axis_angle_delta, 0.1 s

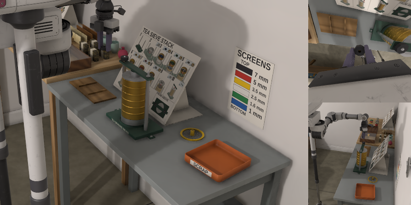R 631 322 258, 0 -1 -100, 33 -94 1, 29. Base. Camera -329 -1234 959, 55 70 -46, 80 -60 5

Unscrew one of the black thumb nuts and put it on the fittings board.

position: -0.2 4.6 -3.0; rotation: 0.00 0.00 -1.00 17.5; gripper: 1.9
